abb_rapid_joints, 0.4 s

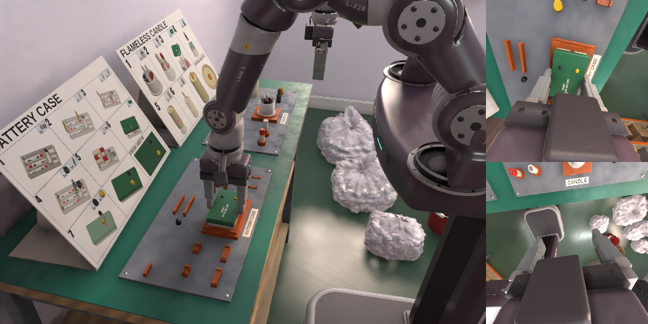R joints 29 -6 30 126 0 30 -29, 276 -308 999, 0 0 -100, 0 -100 0, 94. L joints -10 39 26 94 0 21 -83, 444 118 849, 1 0 -100, -100 7 -1, 58. Torso joints 727. Camera 295 755 1418, 14 -80 -58, -98 -18 0
T_ROB_R: MoveAbsJ [29.0,-5.8,29.6,126.1,0.1,30.2,-29.1], vmax, fine, tool0;
T_ROB_R: g_MoveTo 94.0;
T_ROB_L: MoveAbsJ [-10.5,38.6,25.7,94.3,-0.3,21.0,-83.0], vmax, fine, tool0;
T_ROB_L: g_MoveTo 57.9;
Set_torso [726.9];

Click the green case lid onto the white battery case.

T_ROB_R: MoveAbsJ [28.9,-5.7,29.6,126.0,0.0,30.2,-29.0], vmax, fine, tool0;
T_ROB_L: MoveAbsJ [-10.5,39.9,26.0,93.5,-0.3,20.2,-83.0], vmax, fine, tool0;
T_ROB_L: g_MoveTo 48.0;
